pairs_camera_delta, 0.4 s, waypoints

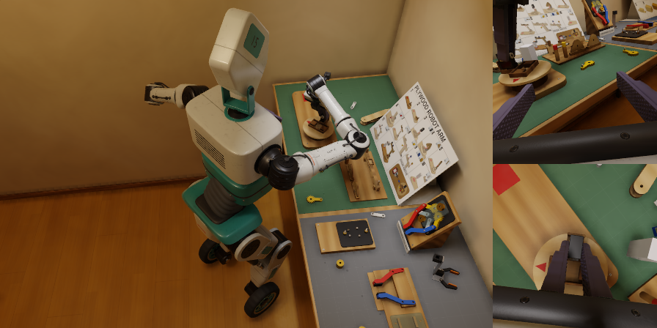R 343 -218 1839, 28 35 89, 76 49 -43, 19. L 113 -153 1829, 85 48 -22, -51 68 -52, 128. Base. Camera 1407, -5 -63 -77

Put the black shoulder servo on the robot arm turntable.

R: position x=+0 y=+4 z=+5 rotation rx=-0.1 ry=+0.1 rz=-0.1 grip=-18 | L: position x=+0 y=+0 z=+0 | base forward=+0 left=+0 turn_left=+0.0
